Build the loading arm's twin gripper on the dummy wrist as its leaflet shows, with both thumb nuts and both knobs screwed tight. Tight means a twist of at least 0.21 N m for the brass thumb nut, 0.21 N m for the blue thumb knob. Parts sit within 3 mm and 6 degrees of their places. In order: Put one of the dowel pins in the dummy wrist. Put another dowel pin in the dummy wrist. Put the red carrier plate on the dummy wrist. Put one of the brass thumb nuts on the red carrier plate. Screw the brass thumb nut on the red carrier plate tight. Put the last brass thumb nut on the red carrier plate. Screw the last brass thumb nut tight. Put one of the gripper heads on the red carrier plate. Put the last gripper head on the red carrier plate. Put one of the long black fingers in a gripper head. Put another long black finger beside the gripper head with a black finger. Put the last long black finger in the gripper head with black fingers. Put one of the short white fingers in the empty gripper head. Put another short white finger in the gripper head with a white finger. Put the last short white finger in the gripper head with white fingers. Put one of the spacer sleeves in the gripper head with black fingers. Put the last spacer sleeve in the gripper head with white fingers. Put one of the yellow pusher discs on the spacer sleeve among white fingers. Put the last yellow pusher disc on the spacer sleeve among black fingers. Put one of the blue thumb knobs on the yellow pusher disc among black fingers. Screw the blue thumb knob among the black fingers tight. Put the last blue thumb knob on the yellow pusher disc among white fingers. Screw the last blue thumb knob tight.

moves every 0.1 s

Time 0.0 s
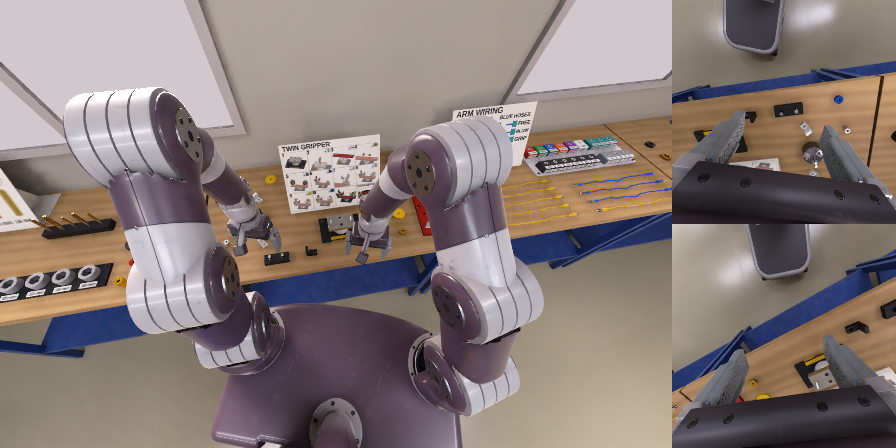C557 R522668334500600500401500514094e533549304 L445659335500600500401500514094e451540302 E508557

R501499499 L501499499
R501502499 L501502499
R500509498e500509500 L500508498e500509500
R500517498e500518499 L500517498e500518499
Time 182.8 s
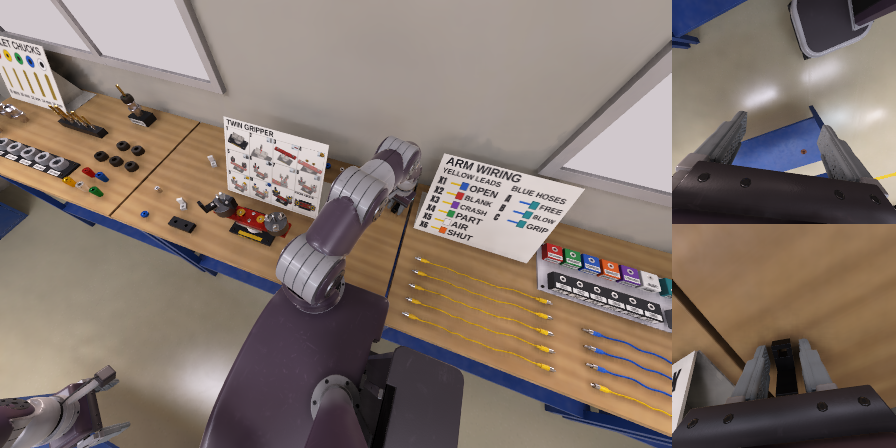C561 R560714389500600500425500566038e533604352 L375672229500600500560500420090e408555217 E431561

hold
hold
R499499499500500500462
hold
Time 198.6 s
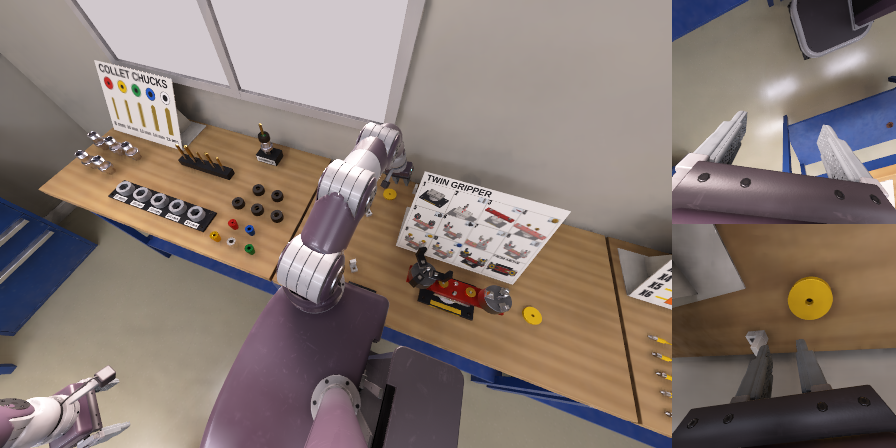C561 R569699413537591516415527545032e522599357 L375672229500600500560500420090e408555217 E431561

R540504502
R533503499
R523501498
R514500499
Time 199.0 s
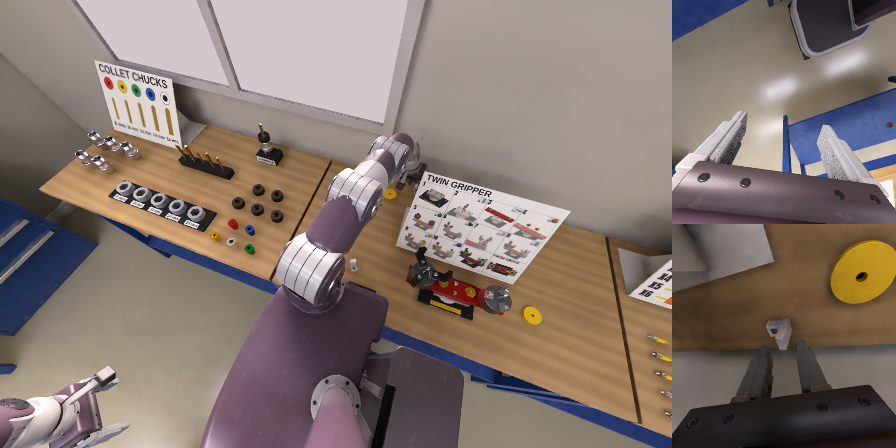C561 R582701413538591517415528544032e529608355 L375672229500600500560500420090e408555217 E431561

R506499500
hold
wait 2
R500499499
hold
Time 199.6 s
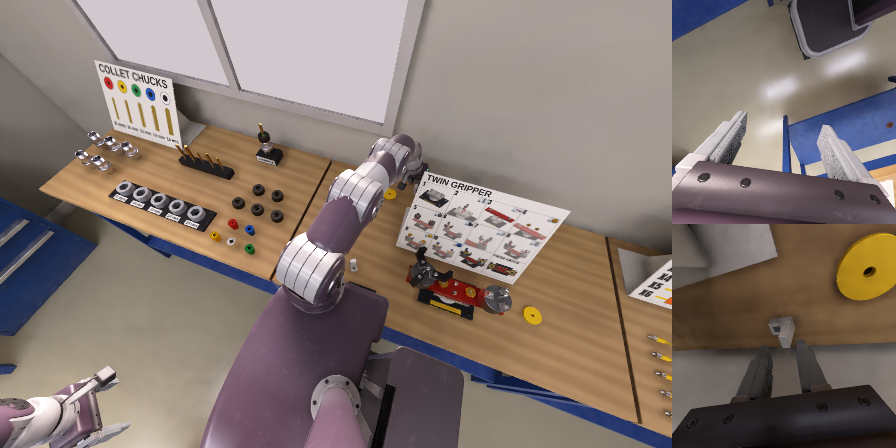C561 R583701413539591517415528544032e530609355 L375672229500600500560500420090e408555217 E431561

R501502499
R502506498
R502511498
R501514499
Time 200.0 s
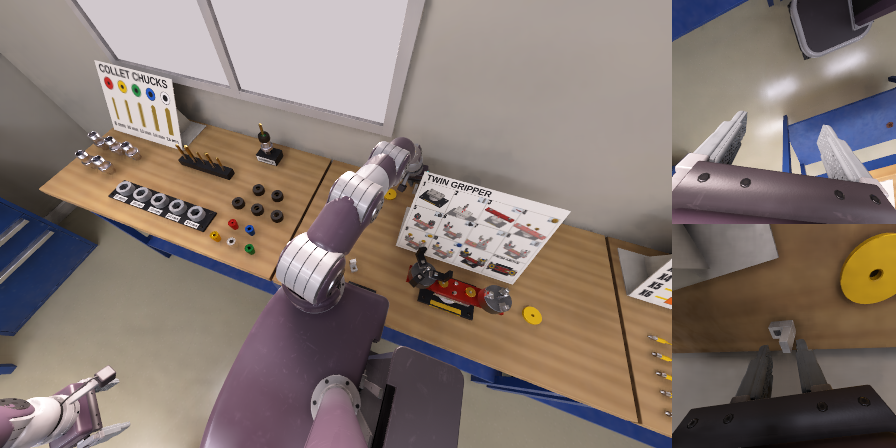C561 R584704413539591517415528544032e530612355 L375672229500600500560500420090e408555217 E431561

R500513499
R500507500
R500502500
R499500499
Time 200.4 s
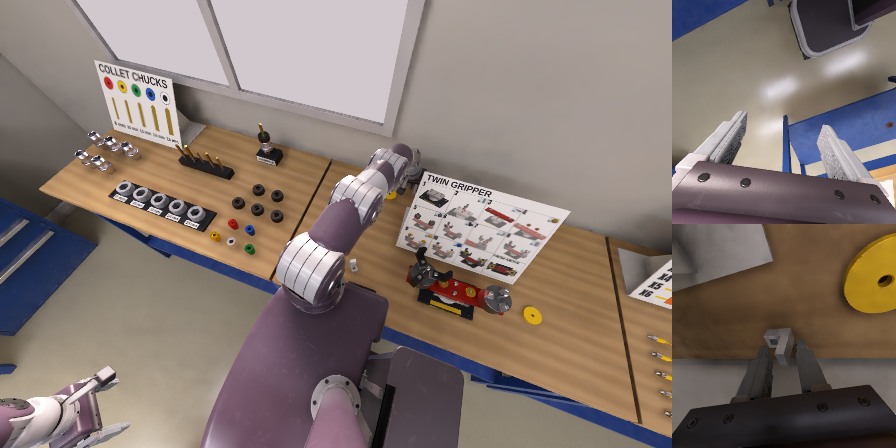C561 R584708413539591517415528544032e530617355 L375672229500600500560500420090e408555217 E431561

hold
hold
hold
R500499499501500500468
hold
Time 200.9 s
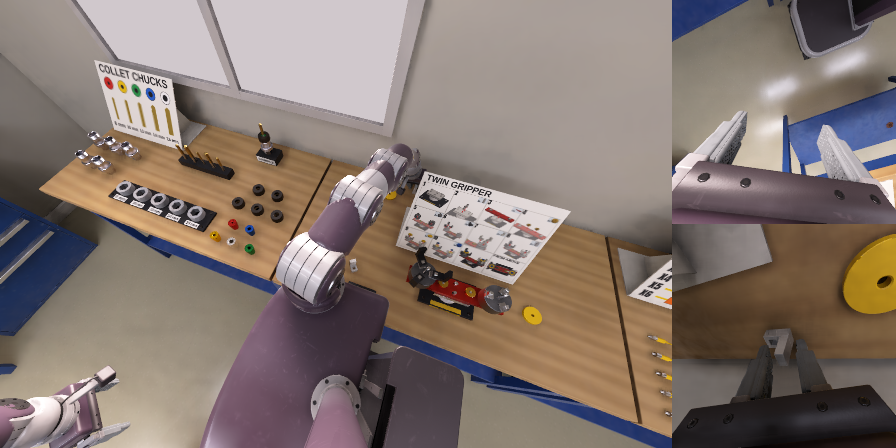C561 R584708413539591518415528545032e530616355 L375672229500600500560500420090e408555217 E431561

hold
hold
hold
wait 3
R499498499
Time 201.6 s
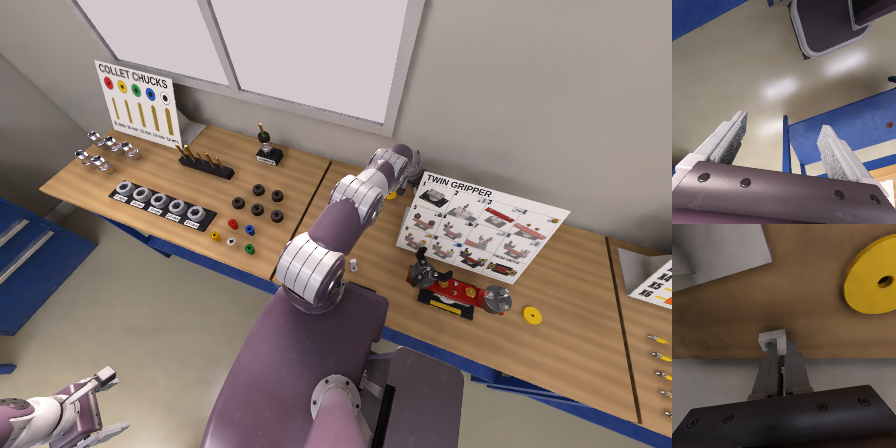C561 R584708413539590518415527545010e530616355 L375672229500600500560500420090e408555217 E431561

hold
hold
hold
R499495499
R498490499
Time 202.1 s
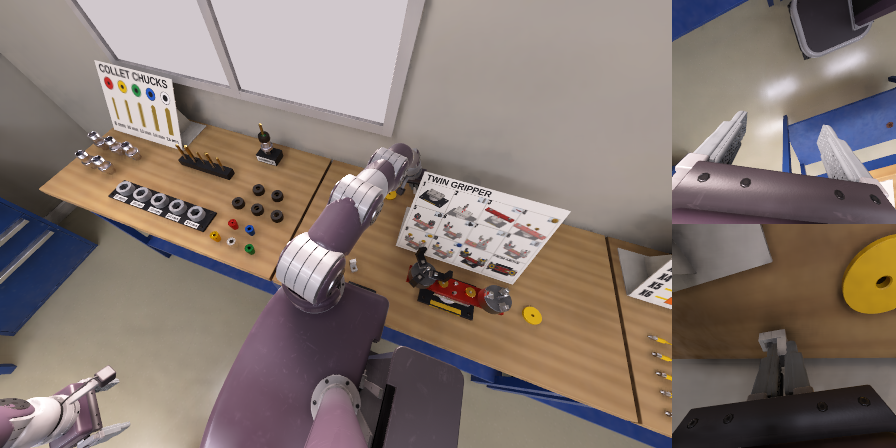C561 R584707413539590518415527545010e530615355 L375672229500600500560500420090e408555217 E431561

R495488499
R491489499
R483491501
R474495503
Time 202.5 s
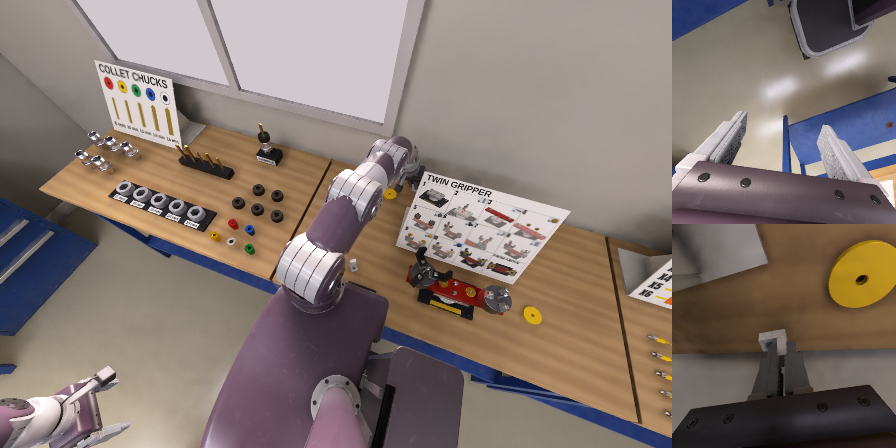C561 R579703414539590518415527545010e528609356 L375672229500600500560500420090e408555217 E431561

R466496505
R463495504499501500500
R464491497500505502500
R466488487502510503500
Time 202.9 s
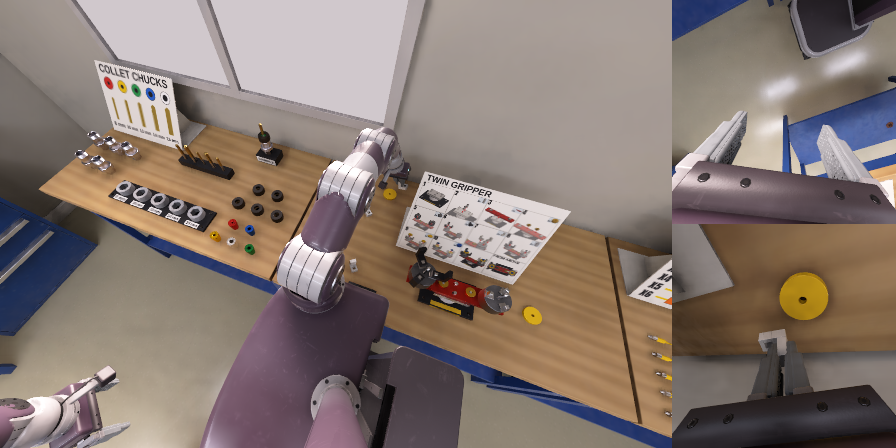C561 R565701415539591517416527547010e520603358 L375672229500600500560500420090e408555217 E431561

R471481470503520506500
R477475454504530508500
R482469443505537508500
R486465437505542508500
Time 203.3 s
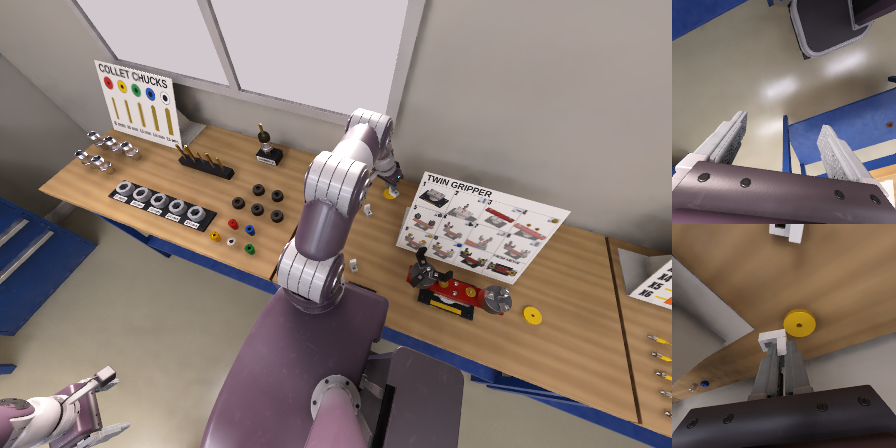C561 R554691398536593510439516578010e515585351 L375672229500600500560500420090e408555217 E431561

R488465436504544507500
R488466436504543506500
R488466436503543504500
R487464436502544502500
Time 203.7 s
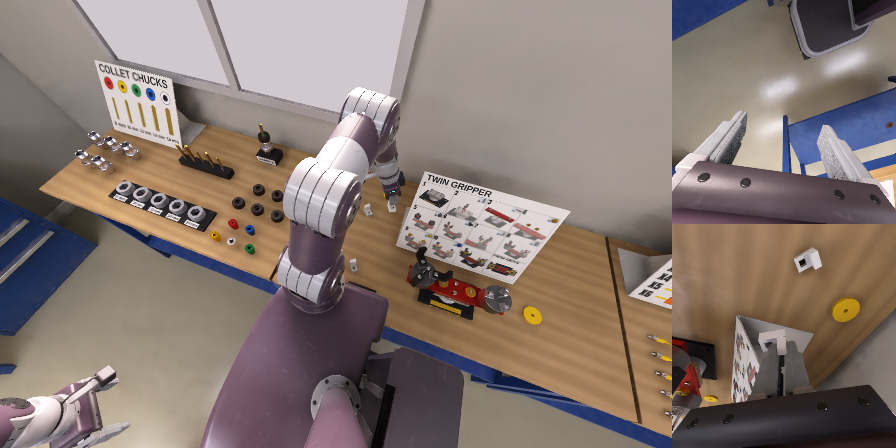C561 R549677372530595496496505600010e512566337 L375672229500600500560500420090e408555217 E431561

R487464435501545501500
R487465435501544500500
R488468439500541498500
R489471447499536497500e490475471 Le501500500
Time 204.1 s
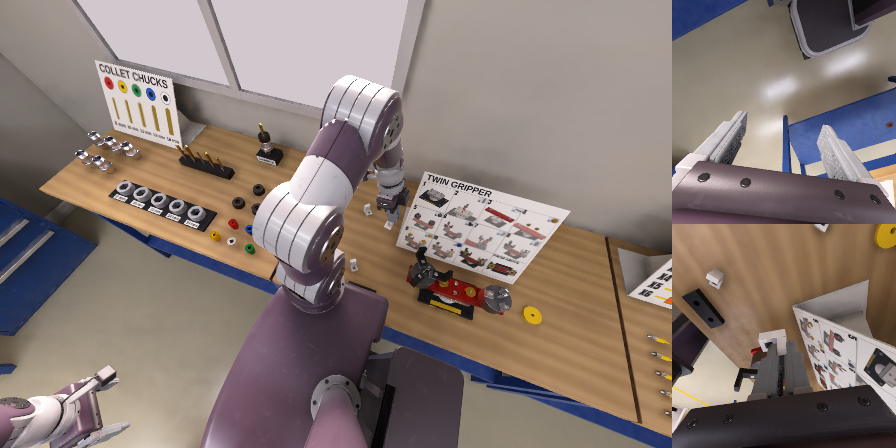C561 R544662346524596483556501583010e507553319 L375672229500600500560500420090e408555218 E431561

R492478460498527498500
R495487476498516499500
R498494488499508499500
hold
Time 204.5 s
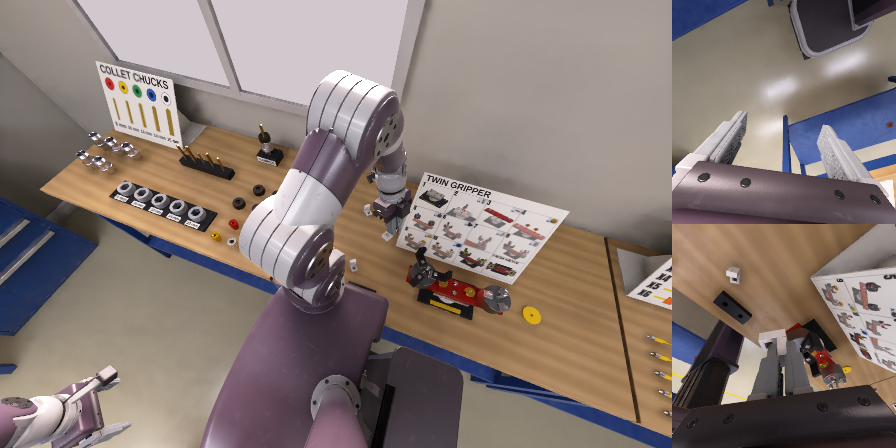C561 R541656334521595476576500565010e504548313 L375673229500600500560500420090e408556218 E431561

hold
hold
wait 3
R501500500
hold
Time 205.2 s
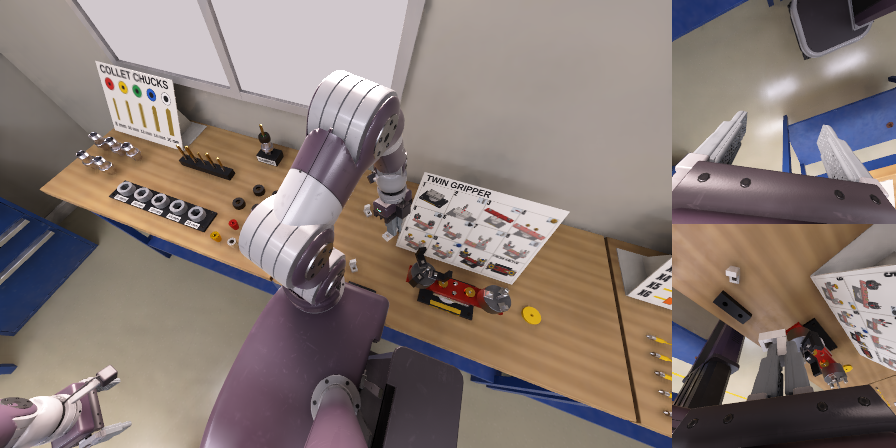C561 R541657334521595475577500564010e504548313 L375673229500600500560500420090e408556218 E431561

hold
hold
B498500500
B491500500
B481500500
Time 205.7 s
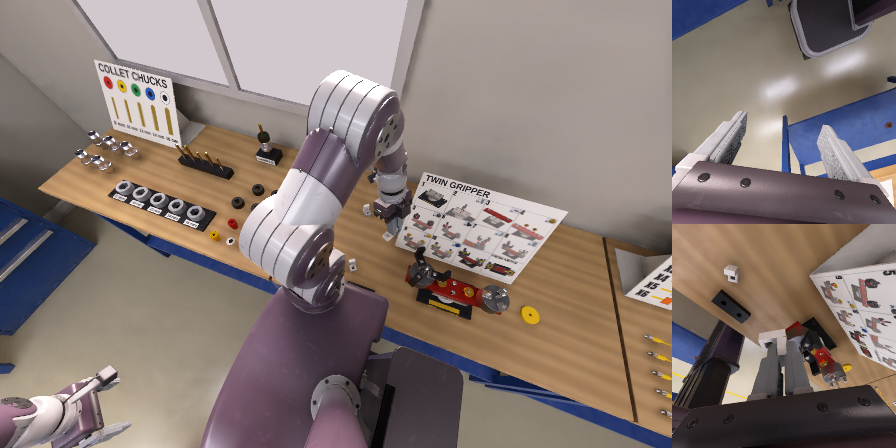C561 R542657334521595475577500564010e505548313 L376673229500600500560500420090e409556217 E431561

B470500500
R505500497500501501500 B460500500
B452500500
B446500500
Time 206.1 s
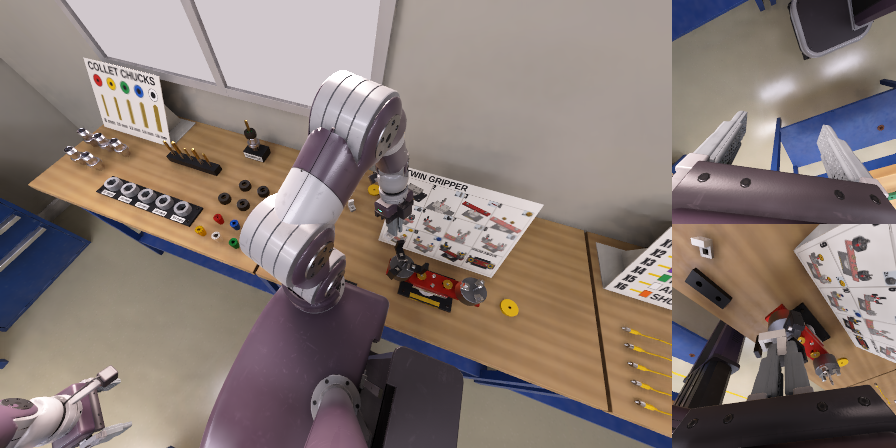C561 R542657334520595475577500564010e502548314 L376673229500600500560500420090e406555218 E431561

B440500500
B435501499
R500499499 B432501499
B431500500
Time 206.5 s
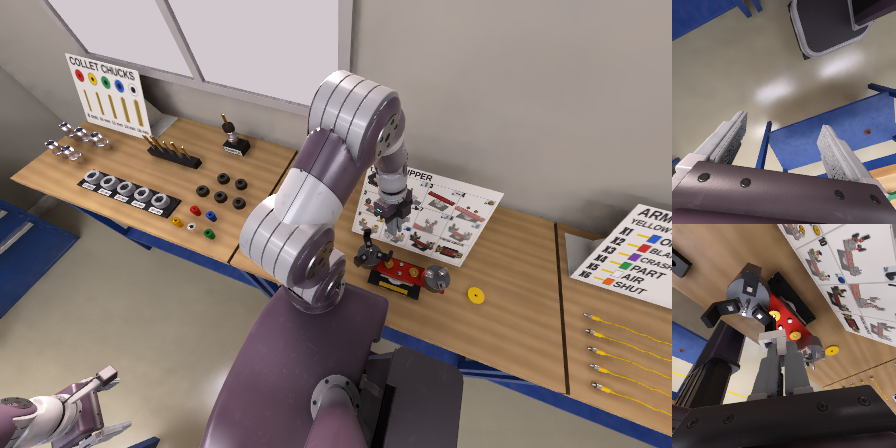C561 R541657334520595475577500564010e501548314 L375673229500600500560500420090e405556219 E431561

B431500500
B434500500
B438500500
B444500500
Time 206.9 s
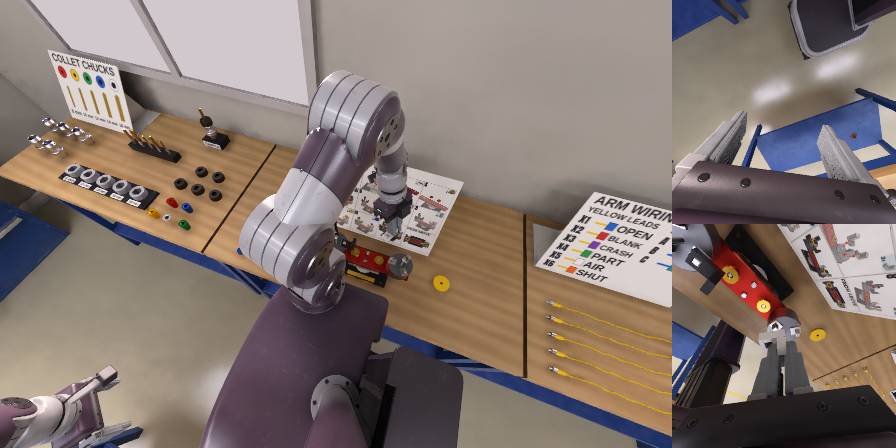C561 R541657334520595475577500564010e501548314 L375673229500600500560500420090e404556219 E431561

B450501500
B458501500
B466500500
B476500500
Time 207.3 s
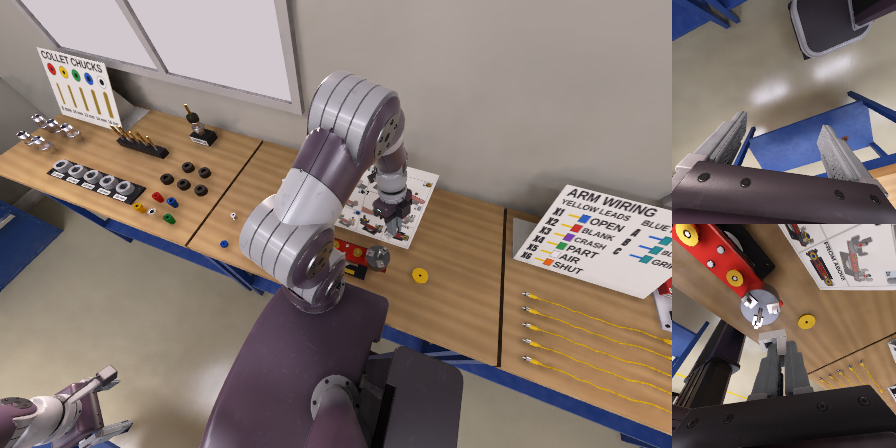C560 R541657334520595475577500564010e502548314 L375673230500600500560500420090e406556219 E431561

B487500500
hold
hold
hold
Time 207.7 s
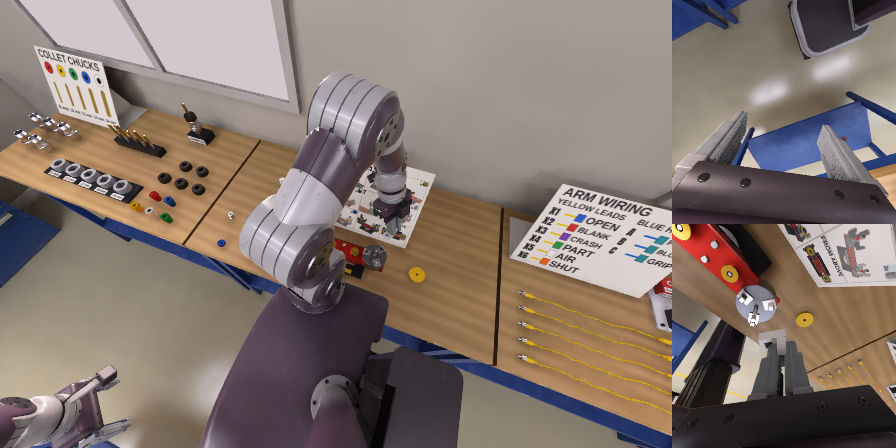C561 R541657334520595475577500564010e505548313 L375673229500600500560500420090e408556217 E431561

hold
hold
R502497499
R500496499
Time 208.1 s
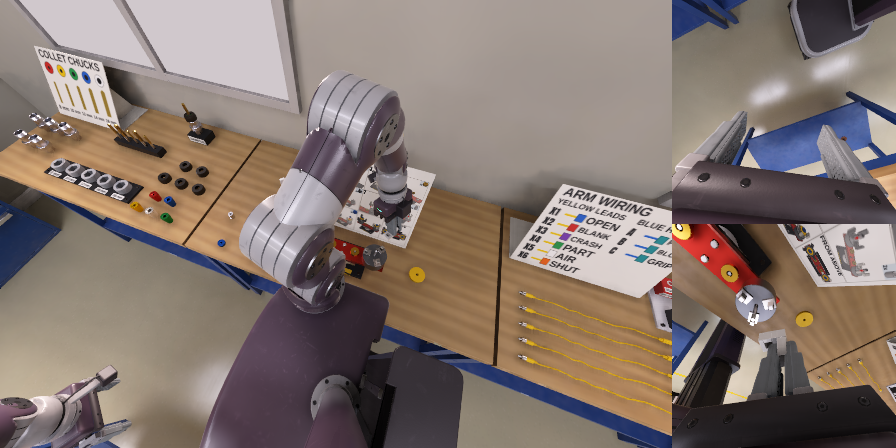C561 R541656334520595475577500564010e504548313 L375673229500600500560500420090e408556218 E431561

R499501499e503498504 Le501500500
R499508500e506502508
R500518500e509509511
R501526499e510514514
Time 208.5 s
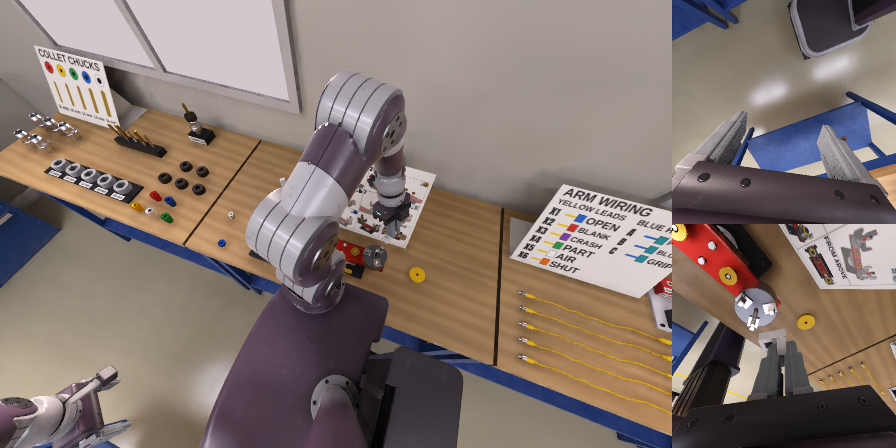C561 R541662334520595475577501564010e507549316 L375673229500600500560500420090e409556217 E431561

R501528499
R500526499
R500520499
R499512499
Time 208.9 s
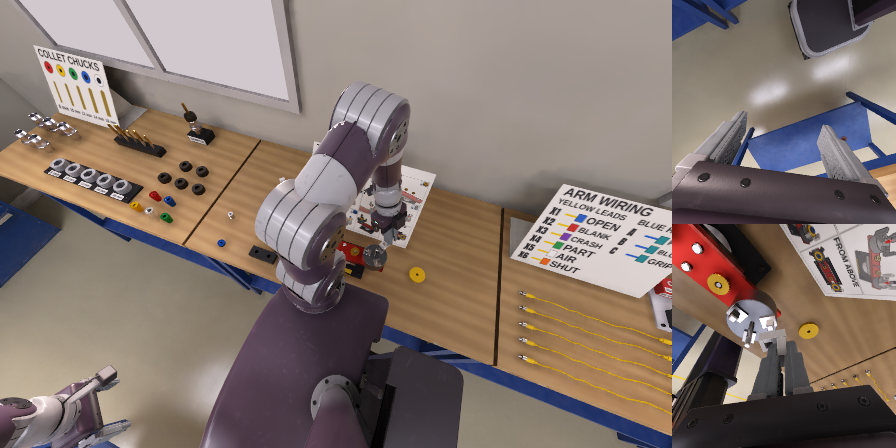C561 R541672334520595475577501564010e510556321 L375673229500600500560500420090e409556217 E431561

R499505500
hold
R500499499
hold
hold
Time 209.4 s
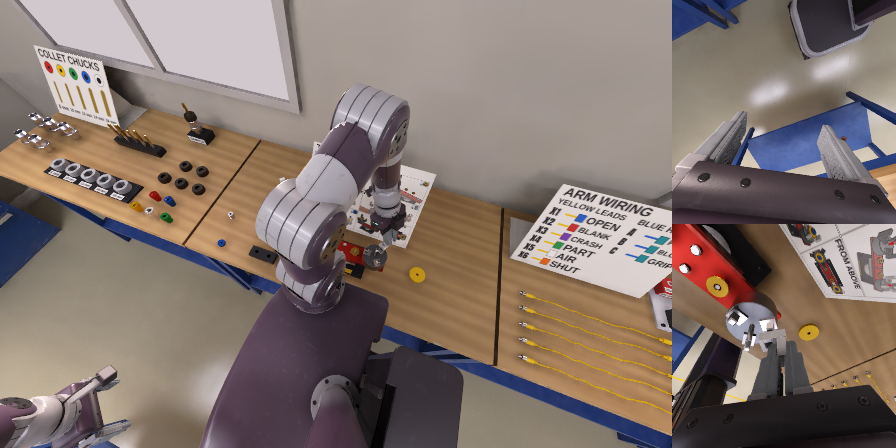C561 R541673334520595475577500564010e511557322 L375673229500600500560500420090e409556217 E431561

R500501500
R500504501500499500500
R500505502500498500500
R500504501
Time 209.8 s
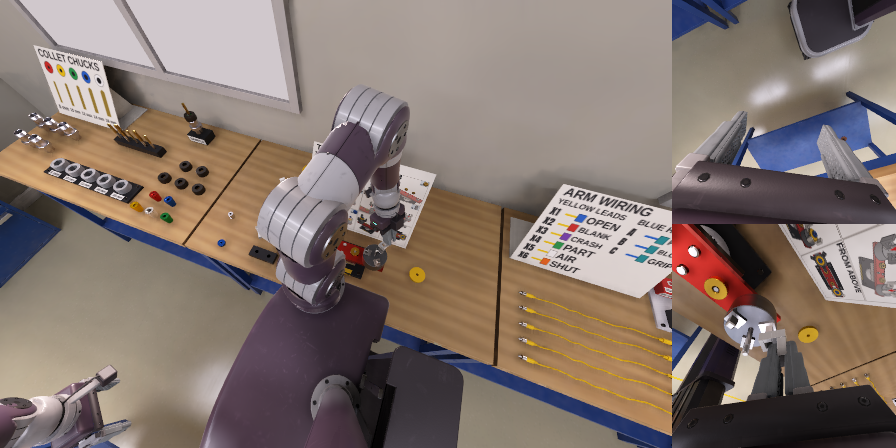C561 R541674335521595475576500565010e511558323 L375673229500600500560500420090e409556217 E431561

R500503500
R500503499
R500503499
R500504499
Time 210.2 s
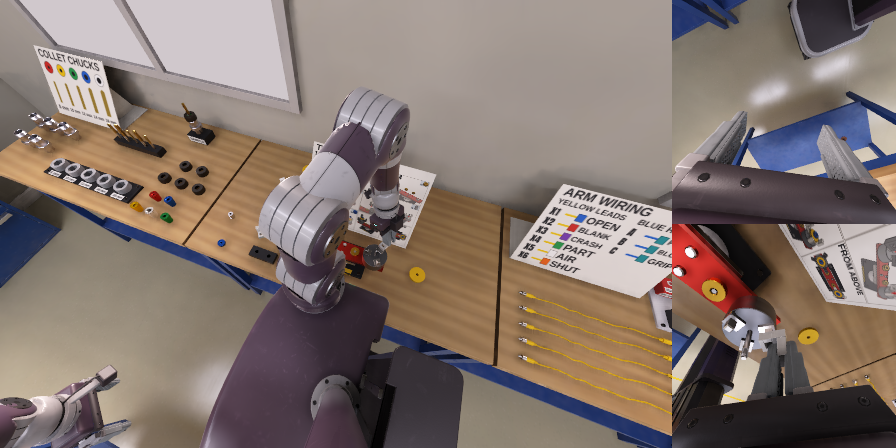C561 R541676335521595475576501565010e512559324 L375673229500600500560500420090e409556217 E431561

R500505499
R500507500
R500505500
R500504500
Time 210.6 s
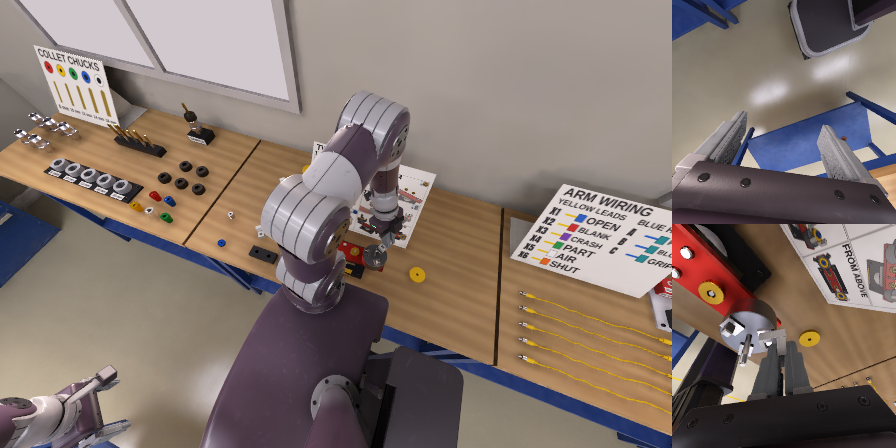C561 R541679334521595475576501565010e512561325 L375673229500600500560500420090e409556217 E431561

R500503500
R500503500
R500502500
R500501500
hold
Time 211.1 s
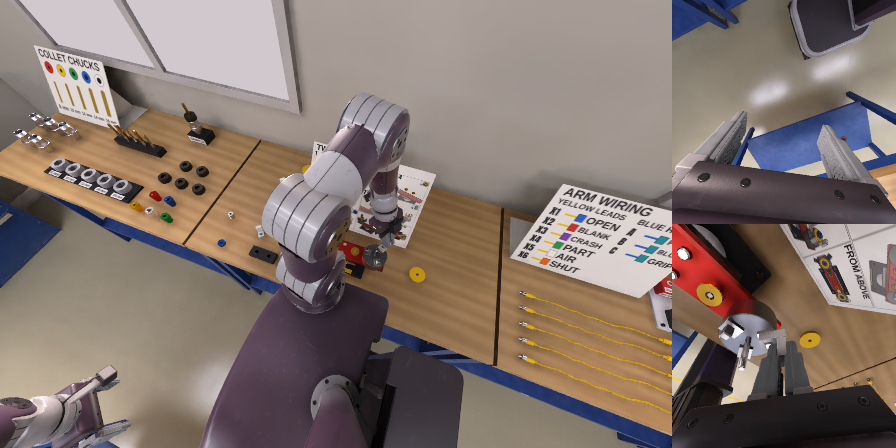C561 R541680335521594475576501565010e513562326 L375673229500600500560500420090e409556218 E431561

hold
R500500500501500500514
R500499500501500500508
hold
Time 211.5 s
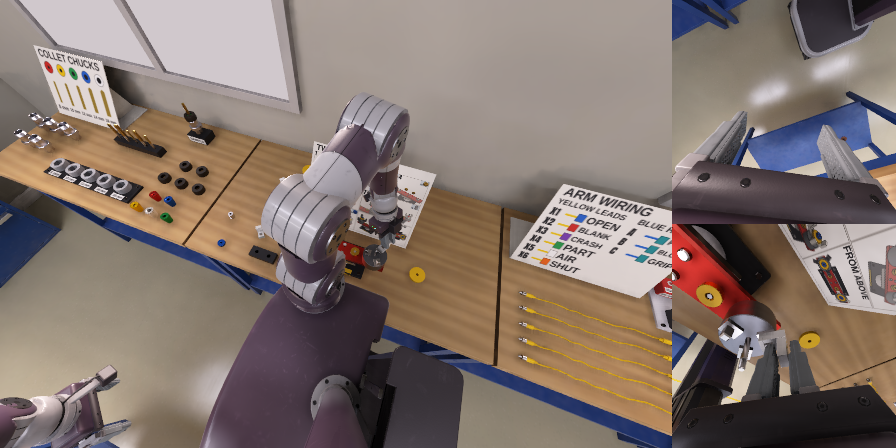C561 R541680335521595475576500565018e513562325 L375673229500600500560500420090e409556217 E431561

hold
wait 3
R500497499
R500493499
R500487499
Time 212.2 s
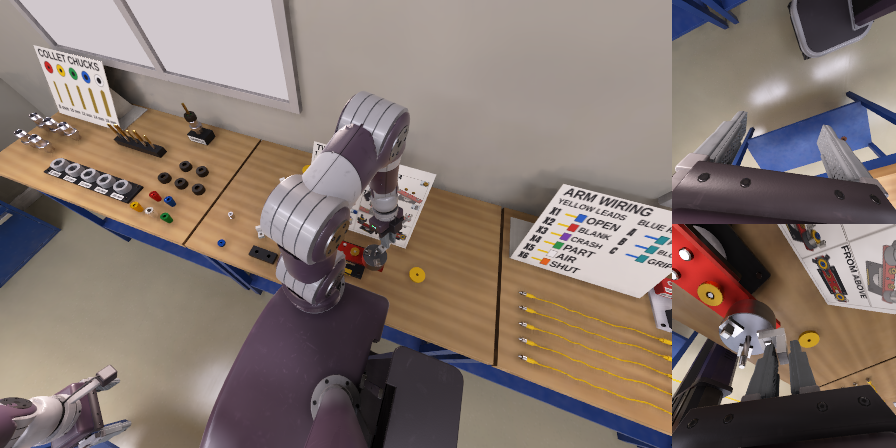C561 R541678335521595476576500565018e512561324 L375673229500600500560500420090e409556217 E431561

R499481499
R494476501500498501500
R486475502500496502508
R472476506500493504500
